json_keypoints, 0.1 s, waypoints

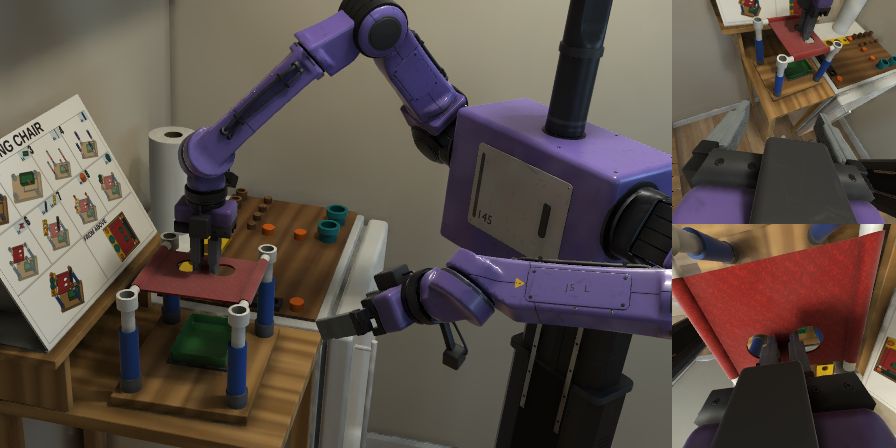R 518 -313 1042, 0 1 -100, 74 -67 0, 17. L 474 46 1139, 20 -79 -57, -97 -24 0, 94. Base. Camera 1059 784 1735, -53 -72 -44, -82 56 7
{"right": {"points": [518.2, -314.0, 1161.7, 504.5, -300.9, 1041.7, 532.2, -325.8, 1041.6]}, "left": {"points": [450.6, 140.9, 1208.3, 418.9, 31.9, 1139.4, 529.5, 59.3, 1139.3]}, "base": [0.0, 0.0, 0.000]}

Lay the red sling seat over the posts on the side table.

{"right": {"points": [516.9, -313.3, 1155.3, 509.5, -306.9, 1035.3, 524.7, -320.5, 1035.4]}, "left": {"points": [448.9, 140.7, 1208.1, 417.8, 31.2, 1139.5, 528.3, 59.3, 1139.5]}}
